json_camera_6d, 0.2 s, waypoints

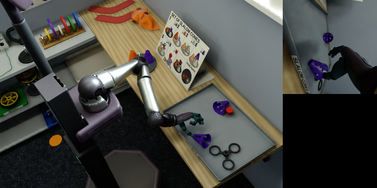R 276 175 1570, 72 66 21, 58 -74 34, 67, tips 15 6 125, 24 88 125, 7 88 125, -10 40 66, -21 39 60. Base. Camera 1434, -16 -63 -76
{"arm": {"position": [0.276, 0.175, 1.570], "rotation": [-0.382, 0.118, 0.917, 0.580, -0.741, 0.337], "gripper": 0.067, "thumb": [0.015, 0.006, 0.125], "index": [0.024, 0.088, 0.125], "middle": [0.007, 0.088, 0.125], "ring": [-0.010, 0.040, 0.066], "little": [-0.021, 0.039, 0.060]}, "base": [0.000, 0.000, 0.000]}

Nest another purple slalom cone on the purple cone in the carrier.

{"arm": {"position": [0.277, 0.178, 1.573], "rotation": [-0.381, 0.118, 0.917, 0.581, -0.741, 0.337], "gripper": 0.067, "thumb": [0.015, 0.006, 0.125], "index": [0.024, 0.088, 0.125], "middle": [0.007, 0.088, 0.126], "ring": [-0.010, 0.040, 0.066], "little": [-0.022, 0.039, 0.059]}, "base": [0.000, -0.001, 0.000]}
